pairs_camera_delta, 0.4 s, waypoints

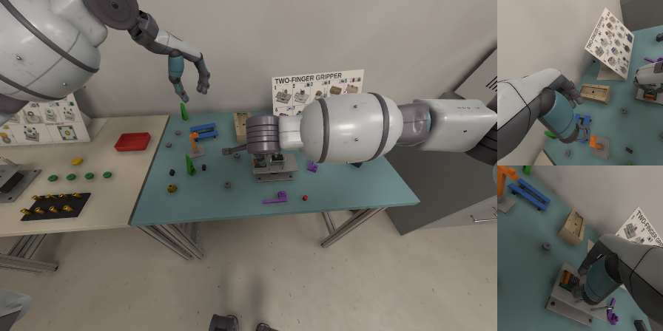R 51 -33 632, 18 57 80, -2 -81 58, 15, tips 21 33 153, 23 83 155, 9 55 84. L -174 -234 527, 0 64 77, -59 62 -52, 50, tips 21 -22 153, 30 -93 154, 6 -93 154. Base. Head 11 51. Camera 558, 0 -63 -77

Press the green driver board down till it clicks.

R: position x=+0 y=+18 z=-14 rotation rx=+0.0 ry=+0.0 rz=+0.0 grip=+1 thumb thumb_x=+0 thumb_y=-1 thumb_z=+1 index index_x=+0 index_y=+0 index_z=+0 middle middle_x=+0 middle_y=+0 middle_z=+7 | L: position x=+0 y=+0 z=+0 grip=+1 thumb thumb_x=+0 thumb_y=+0 thumb_z=+0 index index_x=+0 index_y=+0 index_z=+0 middle middle_x=+0 middle_y=+0 middle_z=+0 | base forward=+0 left=+0 turn_left=+0.0
